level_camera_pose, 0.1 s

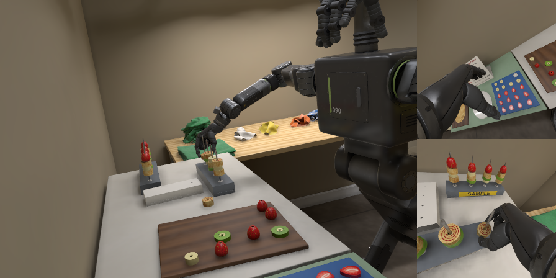R -66 396 1378, -15 93 -35, -92 0 40, 25, tips 15 19 124, 15 74 126, 7 45 63, -10 42 57, -22 41 51. L 233 -4 561, 0 100 0, 93 0 36, 96, tips 15 12 123, 21 -106 124, 4 -106 125, -13 -107 122, -28 -104 102. Base. Camera 480, -3 23 97, 99 13 0
R483599595485593465408500540025t500500500i500500500m500500500r500500500l500500500 L558499390500600500593500536096t500500500i500500500m500500500r500500500l500500500 B500500500

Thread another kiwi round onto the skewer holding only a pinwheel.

R483599595485593466408500540029t500497500i500504500m500498507r500498506l501498506
